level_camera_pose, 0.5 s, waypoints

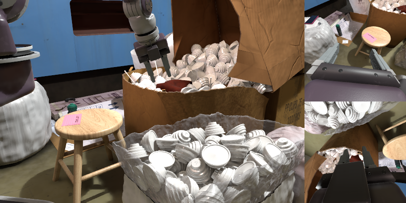R 22 168 764, 27 91 32, -95 30 -7, 42. L -628 175 795, 41 47 78, 83 17 -53, 94. Camera 392, -1 32 95, 100 2 0
R505542441527591532405530493042 L343544449541547578583517447094

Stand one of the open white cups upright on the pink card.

R510543464530595507408531476025
